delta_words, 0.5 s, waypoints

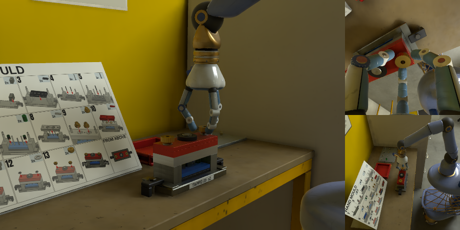R 78 176 912, -1 100 1, 99 1 -17, 35, tips 0 -25 147, 22 13 147, -22 13 146. Base. Camera 295, 0 16 99, 100 -1 0

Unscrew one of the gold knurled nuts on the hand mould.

R right 0 cw 1 close 9t500505500i495497500m504498500
